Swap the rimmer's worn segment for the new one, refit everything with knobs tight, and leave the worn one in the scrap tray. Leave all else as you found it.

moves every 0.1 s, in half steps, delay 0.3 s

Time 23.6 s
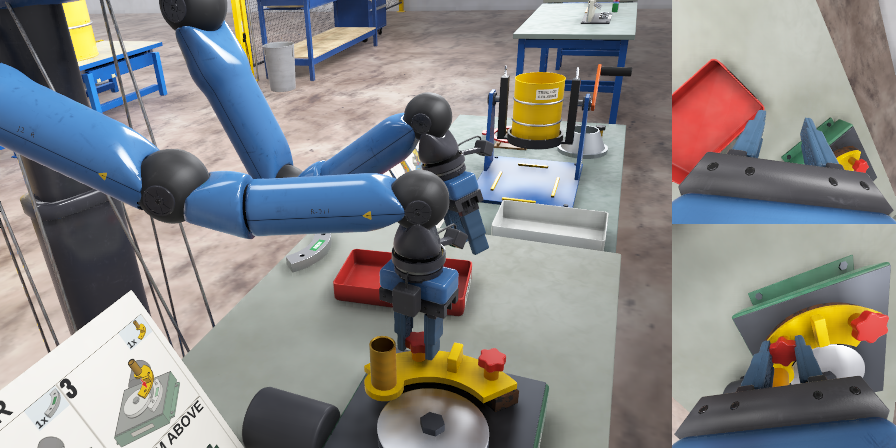C527 R525636417500600500589500455032e446572429 L554625468530595486533477408050e473610505

R498500499500386500500
R498498499500384500500
R497498501502386501500
R497498501502386501500
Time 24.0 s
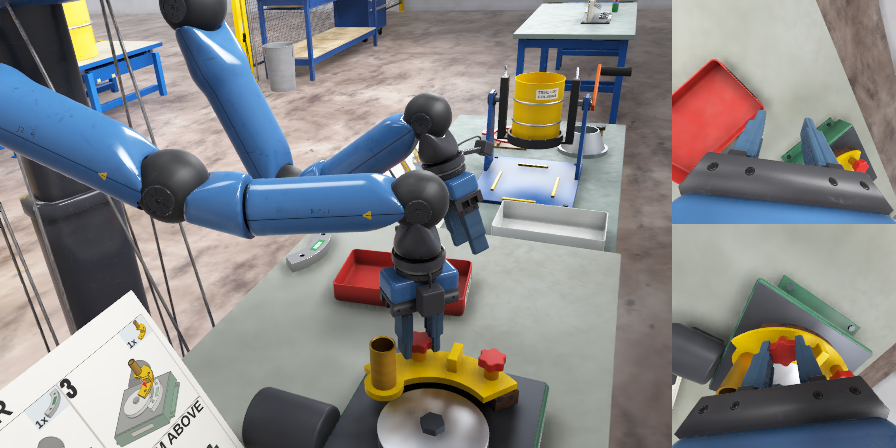C527 R525636417500600500592500540032e446572429 L553625468530595486533477408050e474610505

R498498499500386500500
R498498499500386500500
R498498499499386502500
R498498499499386502500
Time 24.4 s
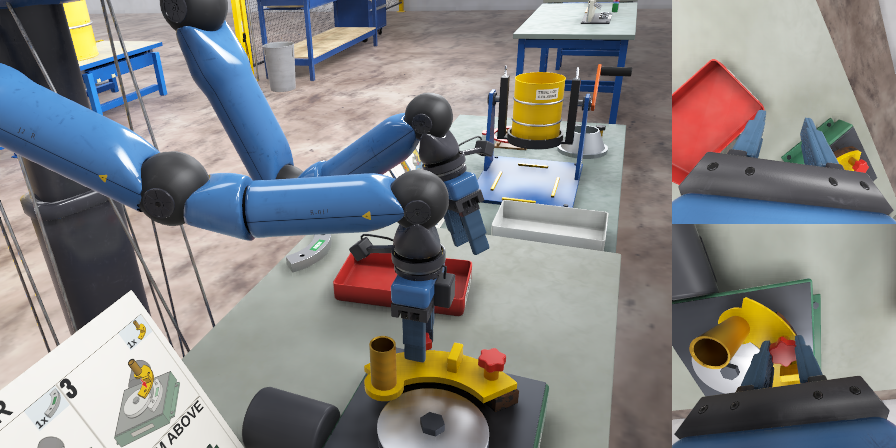C527 R525636417500600500528500596032e446573429 L554625468530595486533477408050e474610505

R498498499500386500500
R498498499500386500500
R498498499499386502500
R498498499499386502500
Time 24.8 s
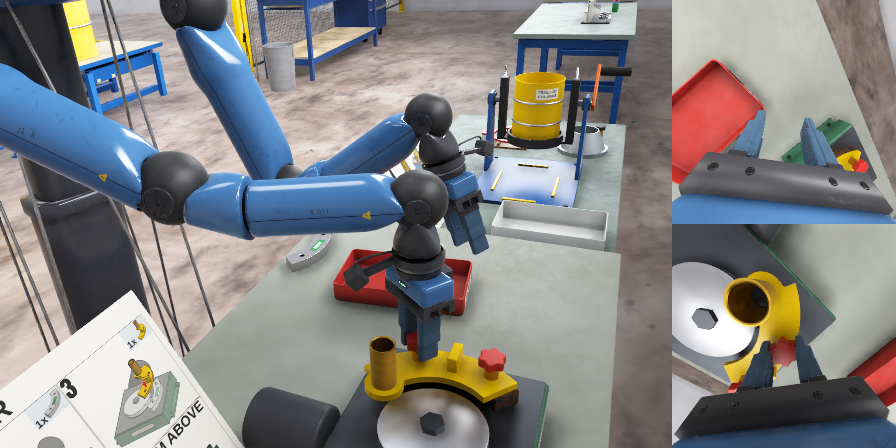C527 R525636417500600500445500583032e446573429 L554625468530595486533477408050e474610505

R499498497500386500500
R499498497500386500500
R499498497500394500514
R499498497500434500512
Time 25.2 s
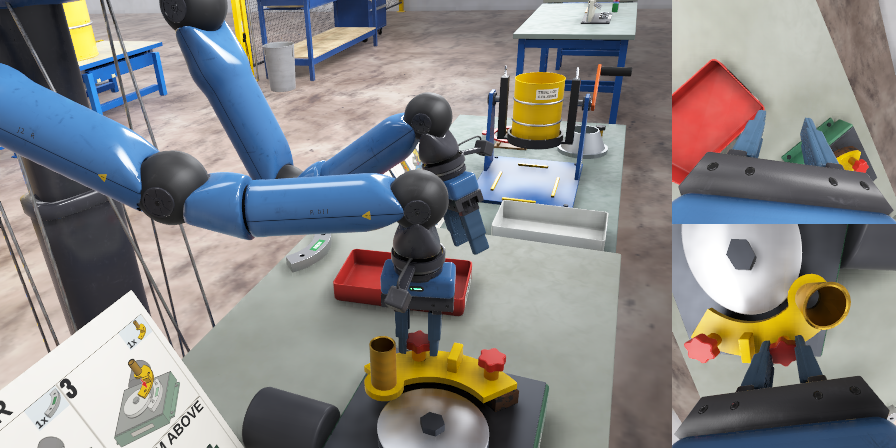C527 R525636417500600500401500511032e446573429 L554625468530595486533477408050e474610505

hold
R501500498500496500500
hold
hold
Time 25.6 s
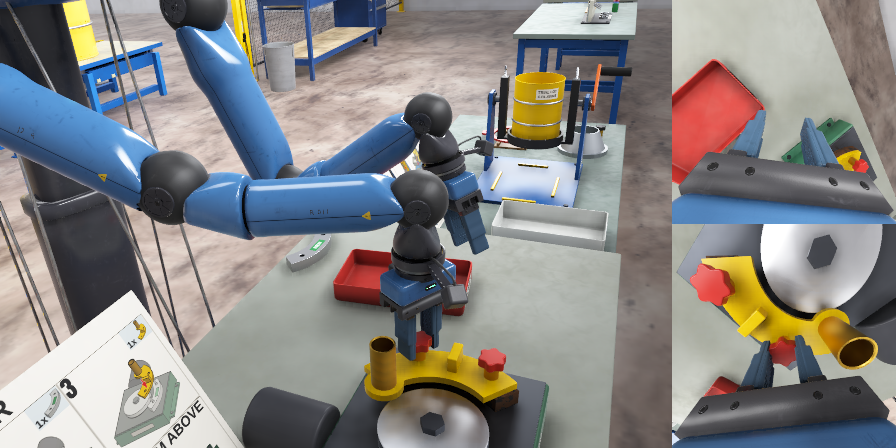C527 R525636417500600500418500443032e446573428 L554625468530595486533477408050e473610505

R499498502
hold
hold
hold
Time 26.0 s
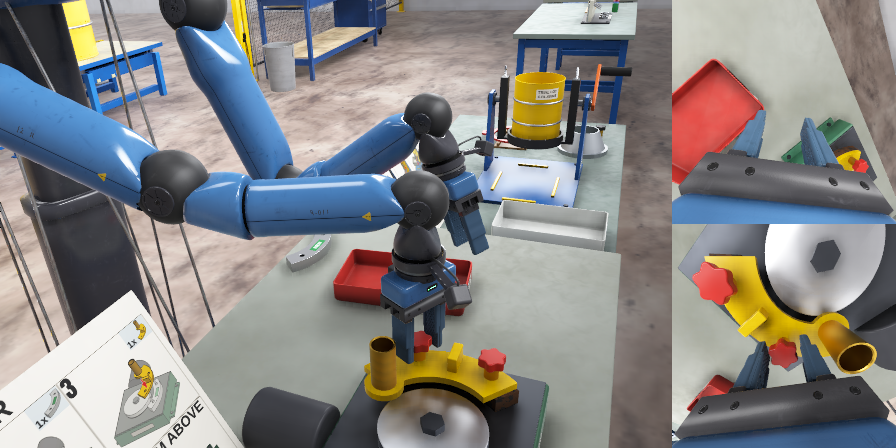C527 R525636416500600501419500442044e446573428 L554625468530595486532477408050e474610505

hold
R498500499500548500500
R498500499500598500500
R500498500500614500500
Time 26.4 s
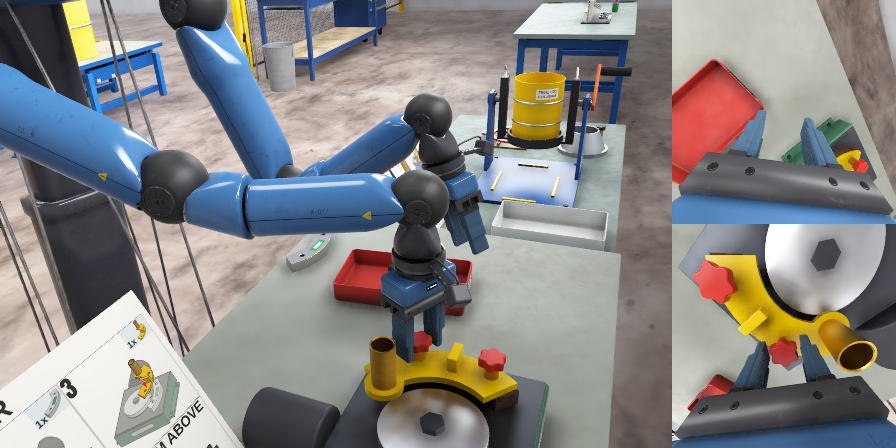C527 R525636417500600500419500442044e446573428 L554625468530595486533477408050e473610505

R499498502499614502500
R499500502499614502500
R500500500500614500500
R500498500500614500500
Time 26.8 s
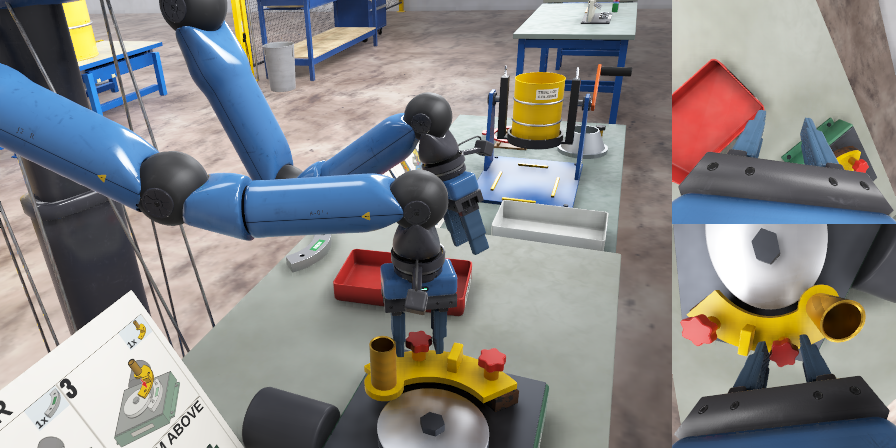C527 R525636417500600500400500507044e446573428 L554625468530595486533477408050e474610505

R498498499500614500500
R500500500500614500500
R500500500500614500500
R499498502500614500500
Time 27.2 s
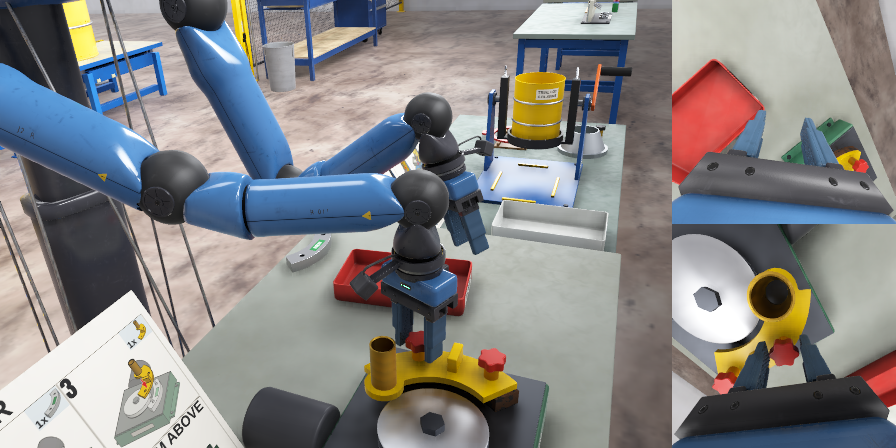C527 R525636417500600500441500581044e446573428 L554625468530595486533477408050e474610505

R499500502500614500500
R500500500500612500500
R500498500500614500500
R498500499500614500500
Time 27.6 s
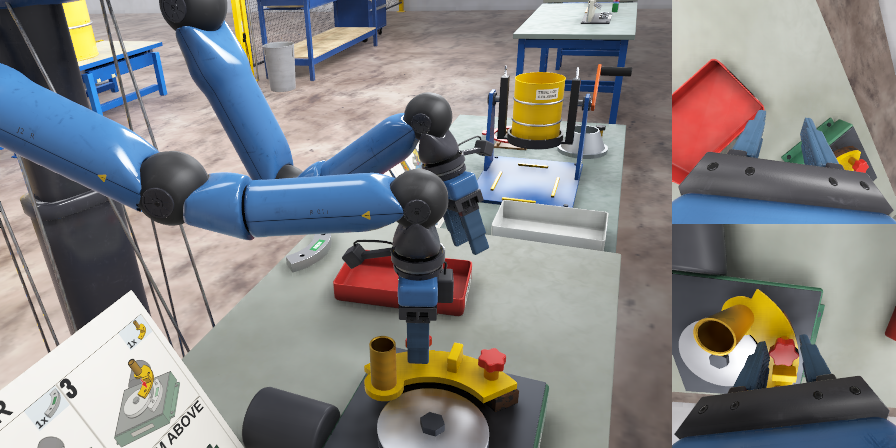C527 R525636417500600500524500597044e446573429 L554625468530595486533477408050e474610505

R498500499500614500500
R500500500500614500500
R500498500500614500500
R499498502500614500500
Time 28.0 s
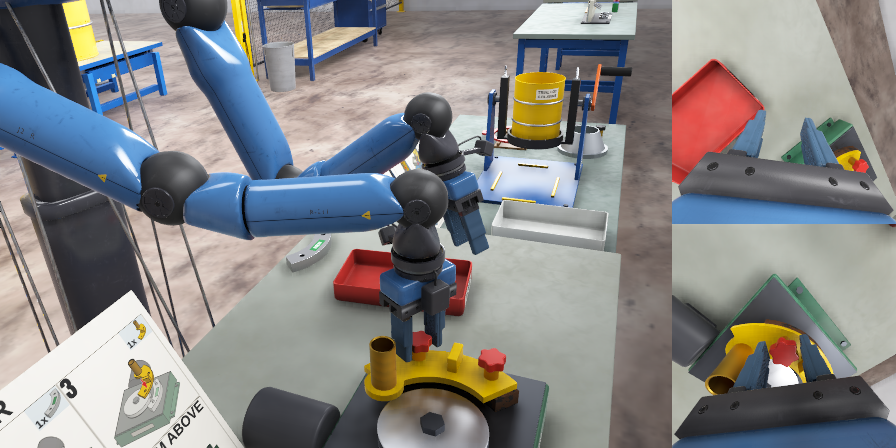C527 R525636417500600500590500544044e446573429 L554625468530595486533477408050e474610505

R499500502500614500500
R500500500500614500500
R500498500500614500500
R500498500500614500500
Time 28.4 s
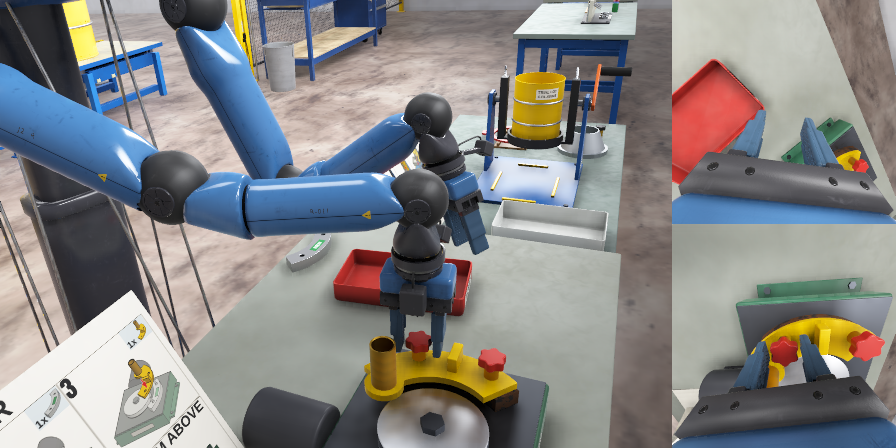C527 R525636417500600500595500470044e446573429 L554625468530595486533477408050e474610505

R500500500500606500478
R500500500500566500500
hold
hold
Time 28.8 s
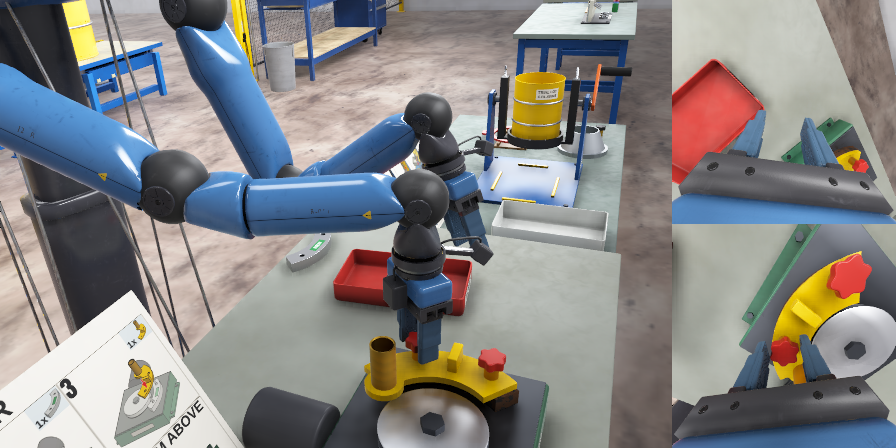C527 R525636417500600500528500404044e446573429 L554625468530595486533477408050e474610505

hold
hold
hold
hold
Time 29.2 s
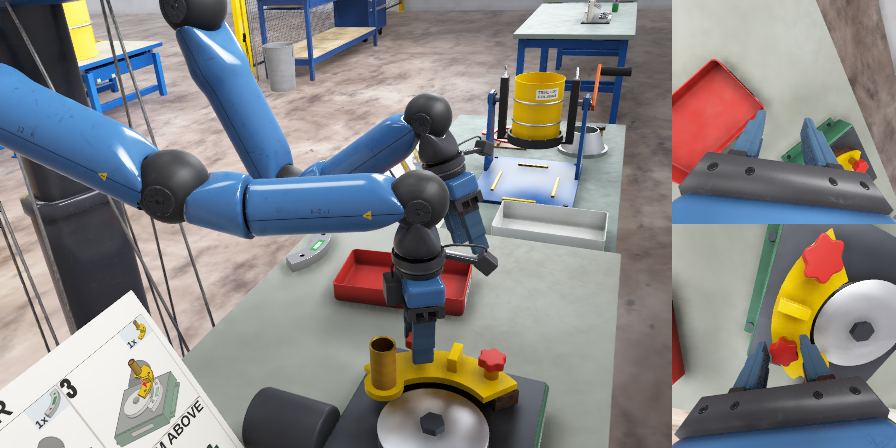C527 R525636417500600500510500400044e446573428 L554625468530595486533477408050e474610505

R499500502498492499500
R499500502498452499500
R499498502500410500500
R499498502500390500500
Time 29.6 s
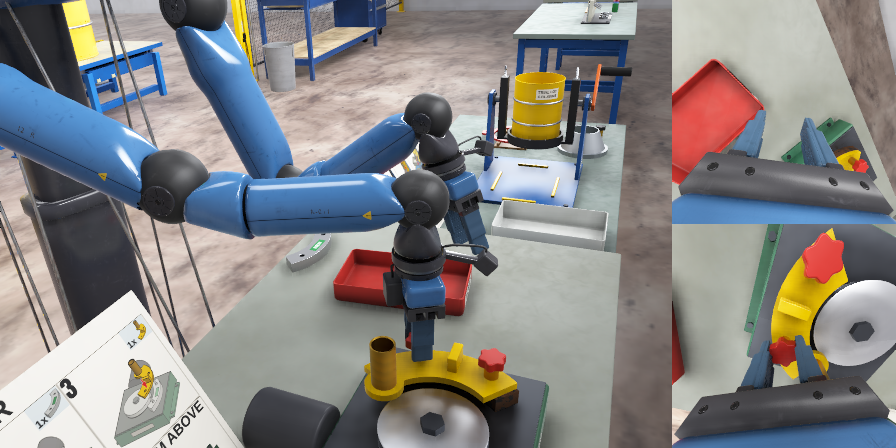C527 R525636417500600500510500400032e446573428 L554625468530595486533477408050e474610505

R499498502500386500500
R499498502500386500500
R499498502500386500500
R499498502500386500500
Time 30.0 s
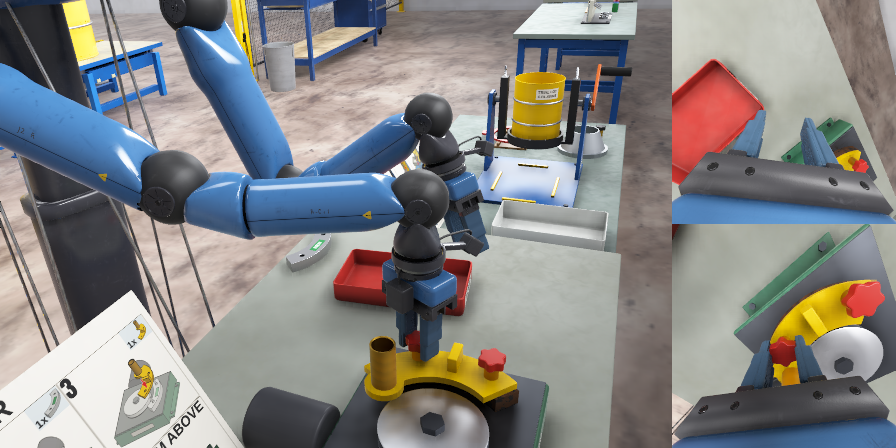C527 R525636417500600500570500429032e446573429 L554625468530595486533477408050e474610505

R499498502500386500500
R497498501500384500500
R497498501502384501500
R497498501502386501500
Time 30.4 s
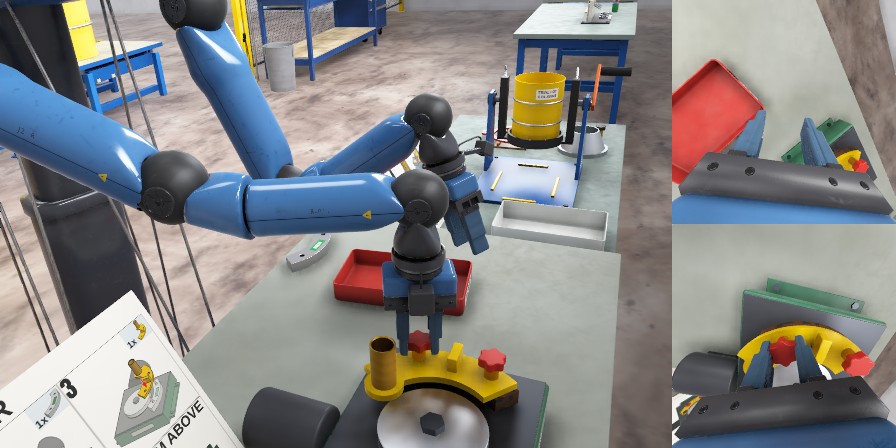C527 R525636417500600500600500508032e446573429 L554625468530595486533477408050e474610505

R497498501500386500500
R499498502500386500500
R497498501502386501500
R497498501500386500500
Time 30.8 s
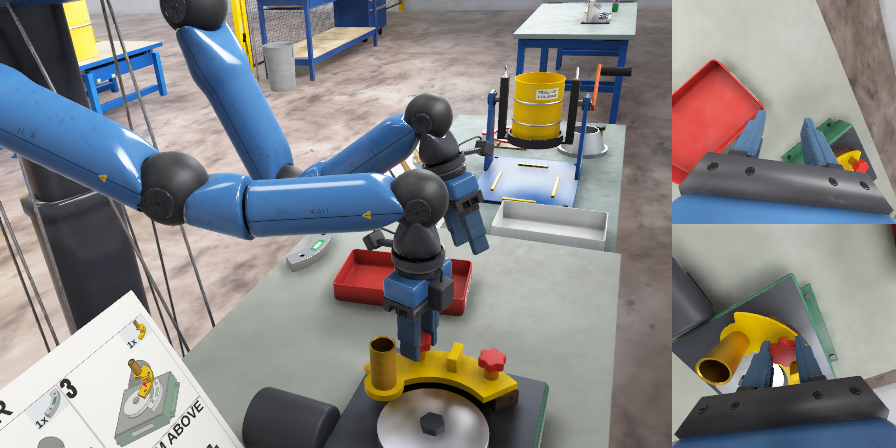C527 R525636417500600500557500582032e446573429 L554625468530595486533477408050e474610505

R497498501500386500500
R497498501499386502500
R497498501500386500500
R497498501500386500500
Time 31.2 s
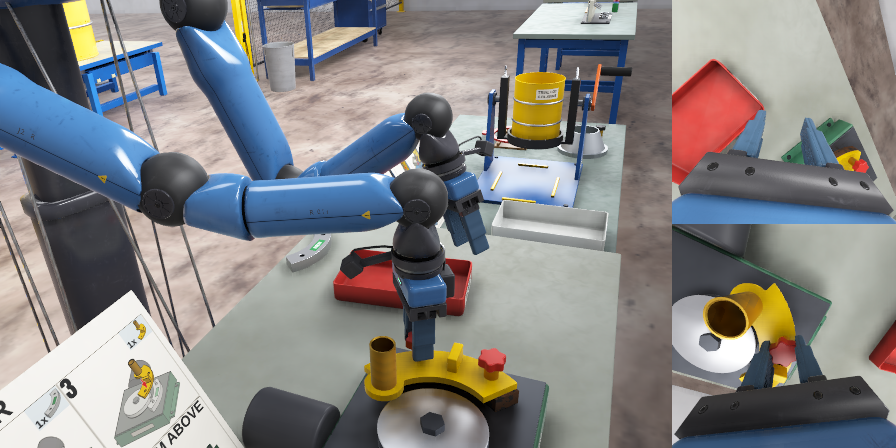C527 R525636417500600500474500597032e445574429 L554625468530595486533477408050e474610505

R497498501499386502500
R497498501499386502500
R497498501500386500500
R497498501500386500500
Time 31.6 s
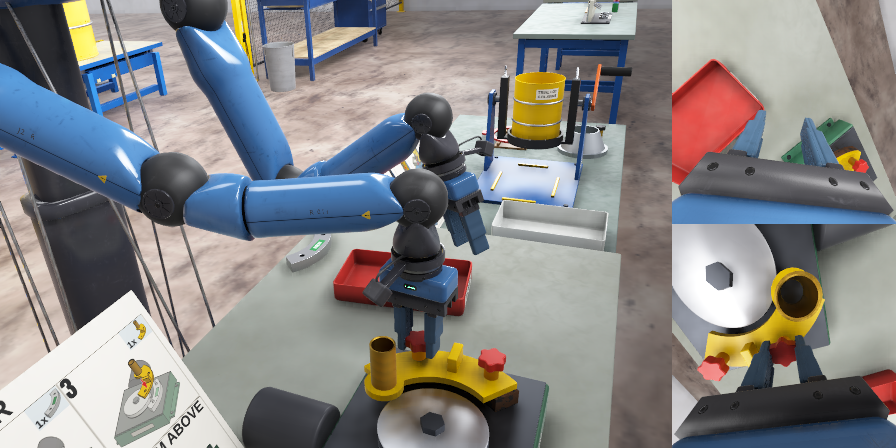C527 R525636417500600500409500542032e445573429 L554625468530595486533477408050e474610505

R498498499499394502515
R497498501500434500512
R497498501500476500500
hold
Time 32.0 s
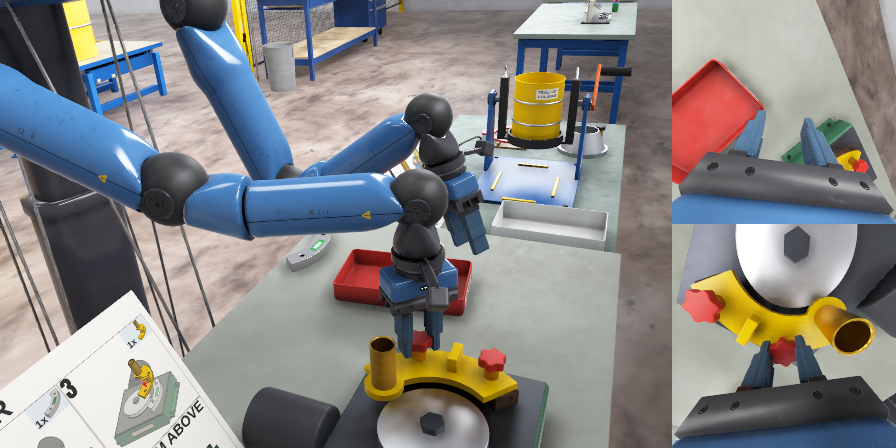C527 R525636417500600500409500459032e446573429 L554625468530595486533477408050e474610505

hold
hold
hold
hold
R500500500500550500500
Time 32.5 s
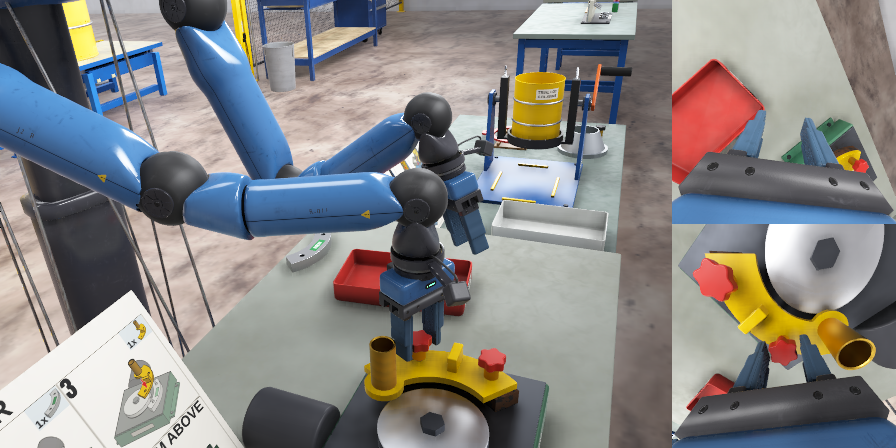C527 R525636417500600500419500442044e446573429 L554625468530595486533477408050e473610505

R500500500500598500500
R500500500500612500500
R500498500500614500500
R500498500500614500500
R500500500500614500500
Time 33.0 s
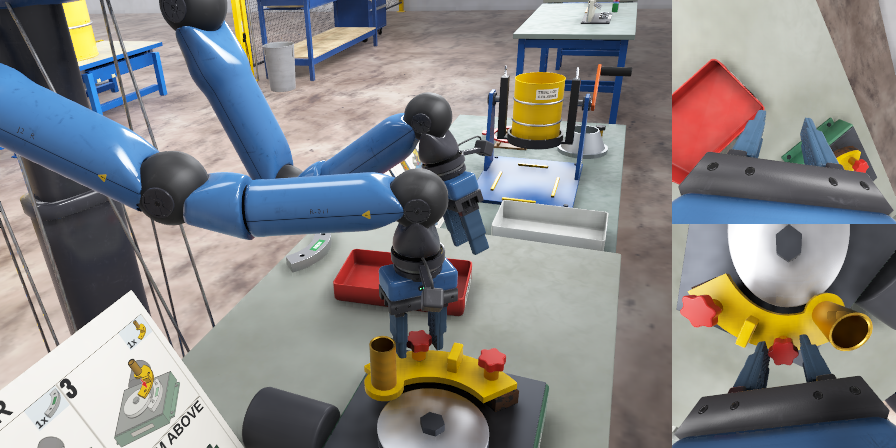C527 R525636417500600500401500485044e446573429 L554625468530595486533477408050e474610505

R500500500500614500500
R500500500500614500500
R500498500500614500500
R500498500500614500500
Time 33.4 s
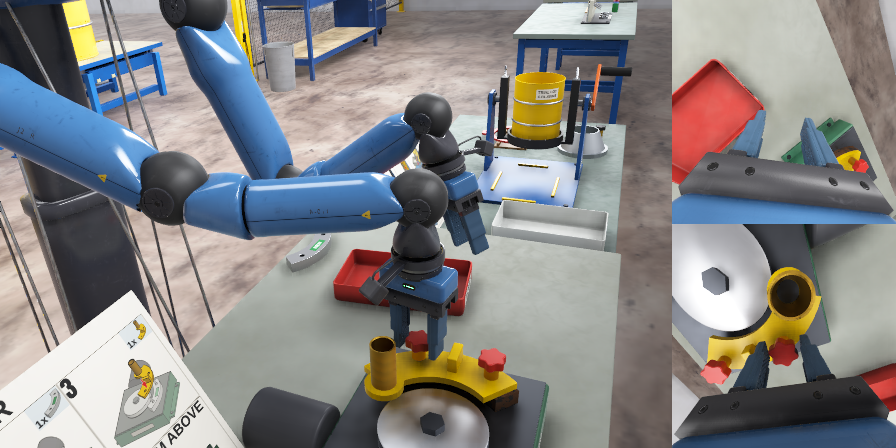C527 R525636417500600500425500566044e446573429 L554625468530595486533477408050e474610505

R500500500500614500500
R500500500500614500500
R500498500500614500500
R500498500500614500500
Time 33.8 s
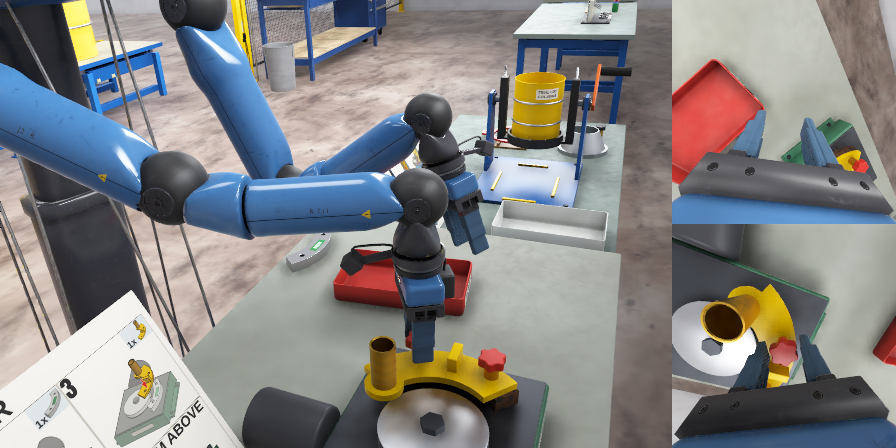C527 R525636417500600500503500600044e446573429 L554625468530595486533477408050e474610505

R500500500500614500500
R500500500500614500500
R498500499500614500500
R498500499500614500500
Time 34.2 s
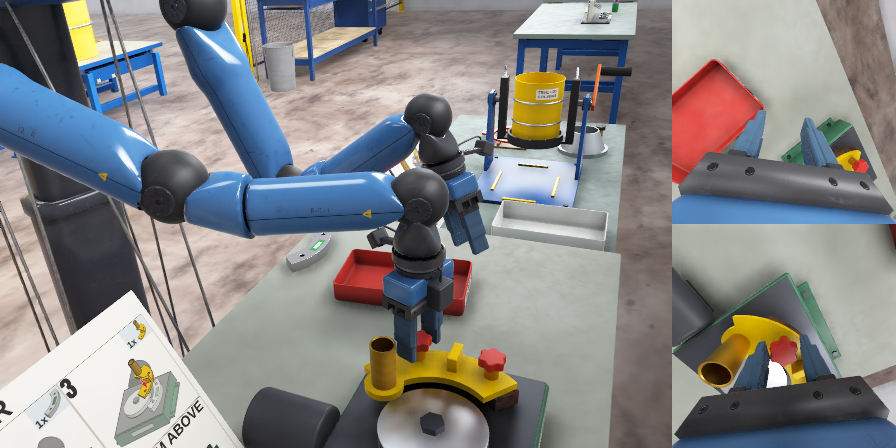C527 R525636417500600500578500562044e446573429 L554625468530595486533477408050e474610505

R499500502500614500500
R500498500500614500500
R500498500500614500500
R500500500500614500500
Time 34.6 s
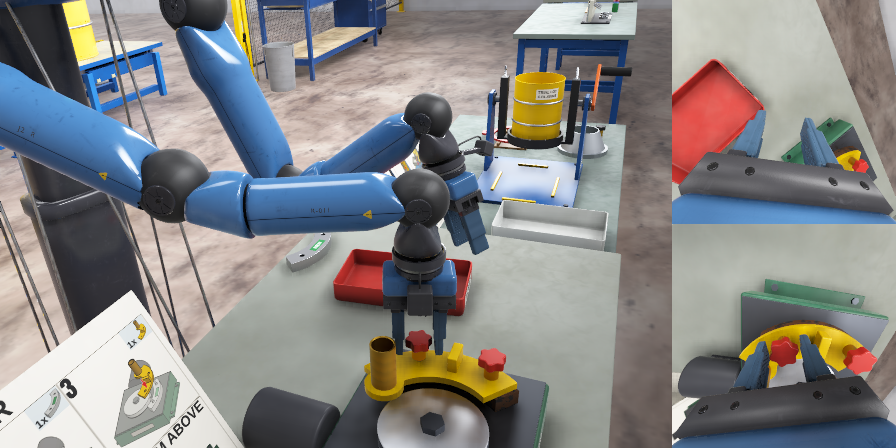C527 R525636417500600500598500480044e446572429 L554625468530595486533477408050e474610505

R499500502498612499500
R500500500498606499478
R500500500500566500500
R500498500500522500500
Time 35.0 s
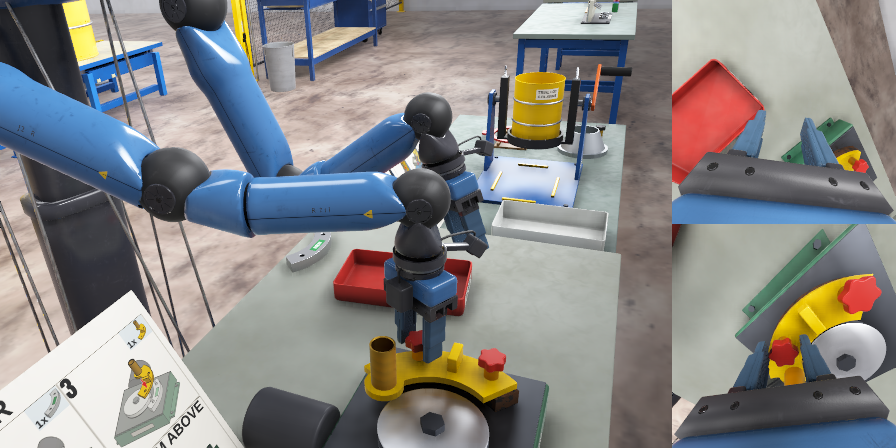C527 R525636417500600500548500412044e446572428 L554625468530595486533477408050e474610505

hold
R497500501500500500500
hold
R498500499500492500500
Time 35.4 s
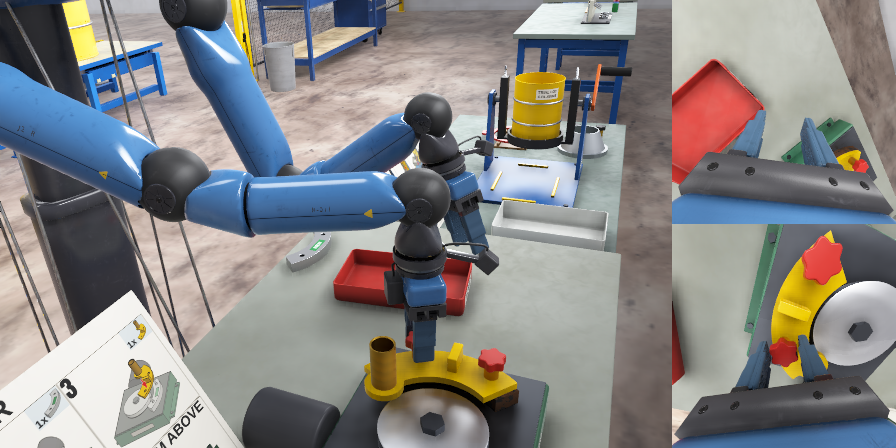C527 R525636417500600500510500400034e446572429 L554625468530595486533477408050e474610505

R500500500500456500500
R500500500500416500500
R500500500500398500500
R498500499500394500500
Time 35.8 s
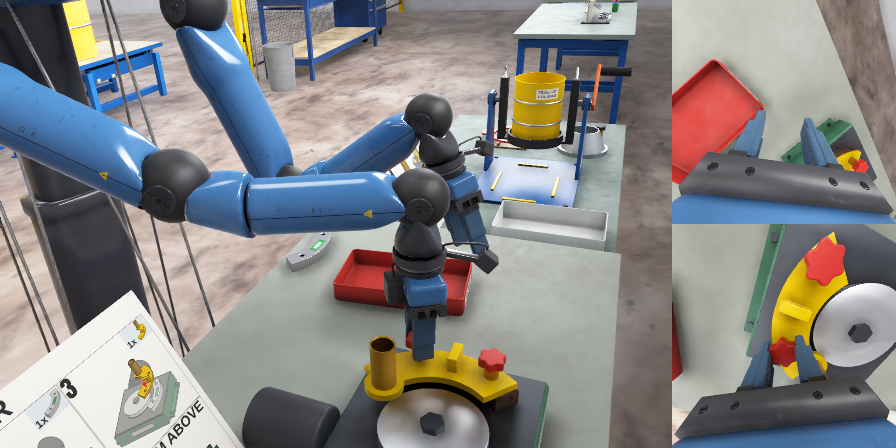C527 R525636417500600500512500401032e446572429 L554625468530595486533477408050e474610505

R498500499500394500500
R500500500502396501500
R501500498502396501500
R501500498500394500500
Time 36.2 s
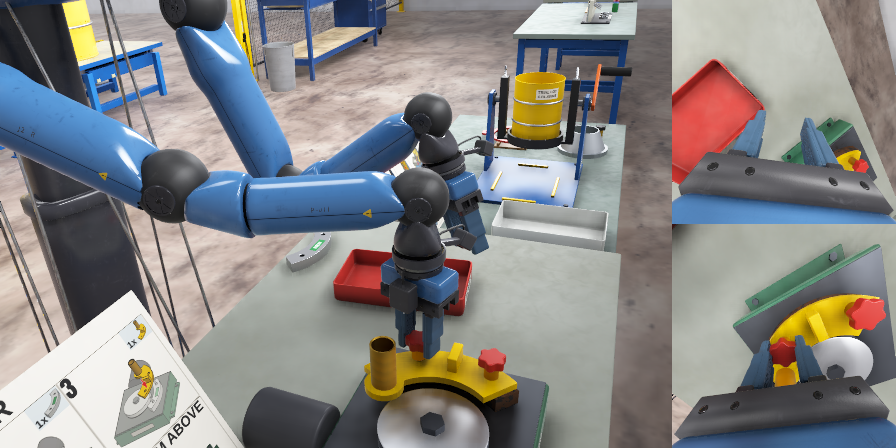C527 R525636417500600500581500441032e446573429 L554625468530595486533477408050e473610505

R501500498500394500500
R501500498500394500500
R501500498500394500500
R501500498500396500500
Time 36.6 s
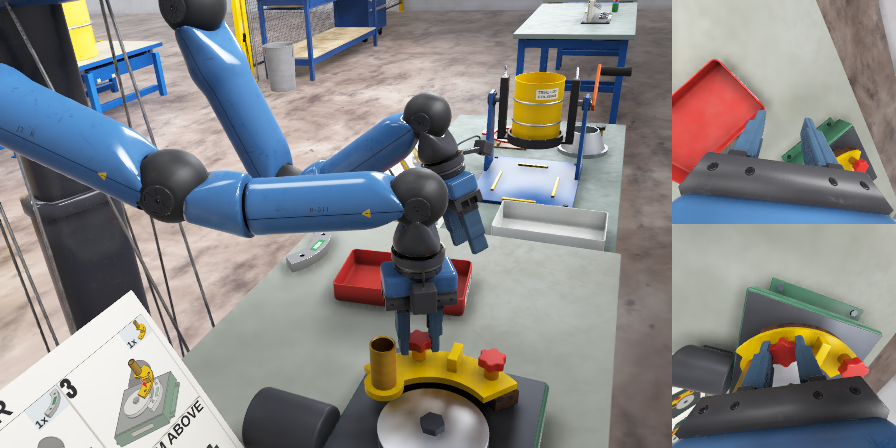C527 R525636417500600500599500517032e446573429 L553625468530594486533477408050e473610505

R503500499500396500500
R503500499500394500500
R503500499500394500500
R503500499500394500500
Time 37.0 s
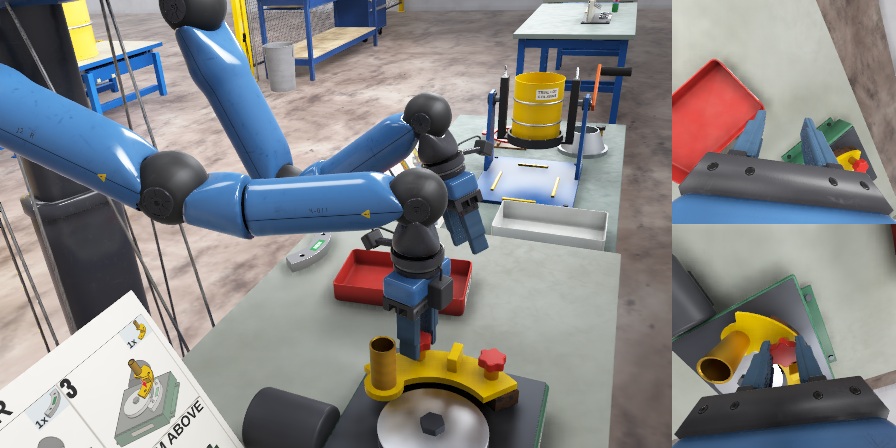C527 R525636417500600500556500583032e446573429 L553625468530595486533477408050e474610505

R503500499500394500500
R502500501500394500500
R502500501500396500500
R502500501500396500500
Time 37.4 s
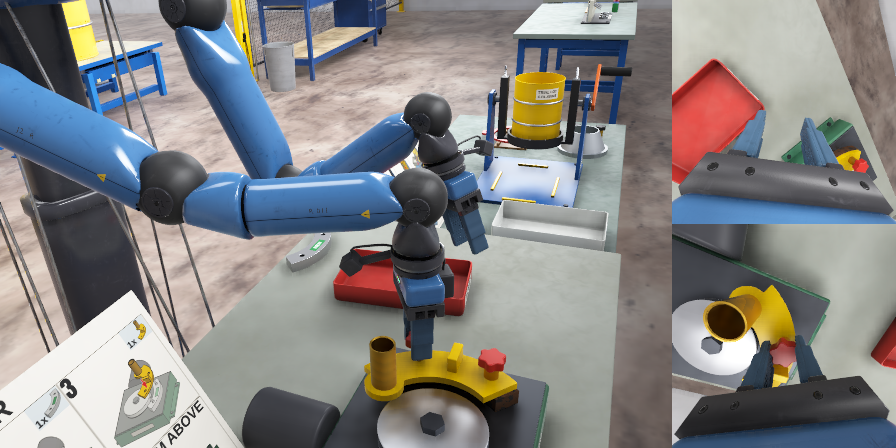C527 R525635417500600500479500598032e446573429 L553625468530595486533477408050e473610505

R502500501500394500500
R502498501500400500500
R501492503500438500500
R501488503
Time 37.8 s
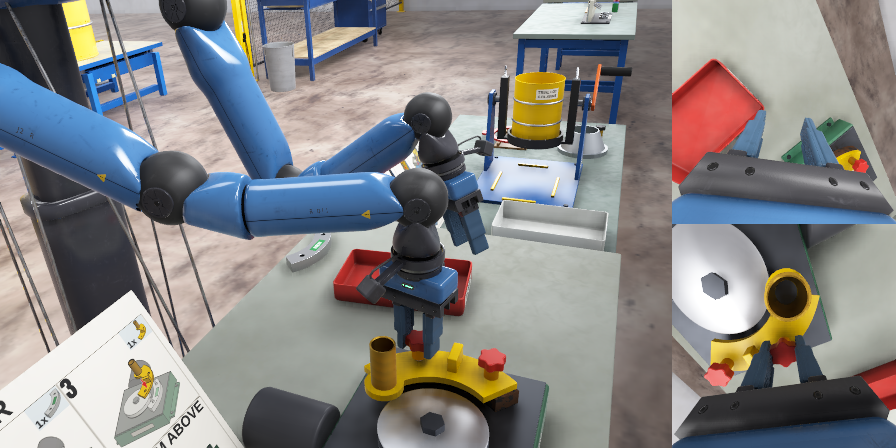C527 R525635417500600500415500553032e446573428 L553625468530595486533477408050e474610505

R499490502500498500500
hold
hold
hold
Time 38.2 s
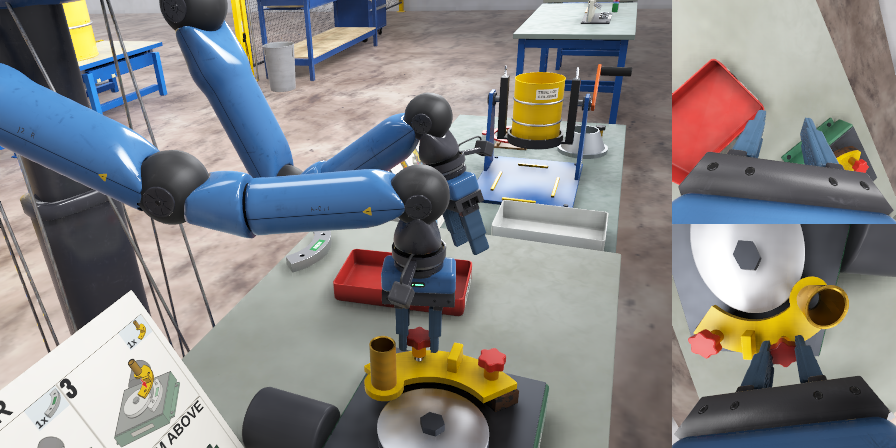C527 R525634417500600500402500518032e446573429 L554625468530595486533477408050e474610505

R499482502 L499500487500502500500
R495468502501500498500 L497500469501504503500
R477470509500500494500 L496500456501506503500
R458480514499500491500 L495498447501506503500
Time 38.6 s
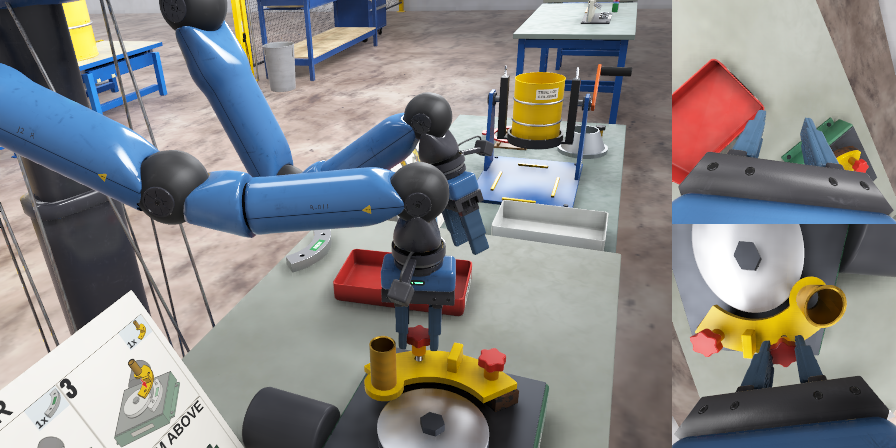C527 R525634417500600500402500518032e446573429 L554625468530595486533477408050e474610505

R448486519498500489500 L492498441503508503500
R436488521499500485500 L493498433503510503500
R424492525498500482500 L492500424502510505500
R414496529498500482500 L492500414502510505500
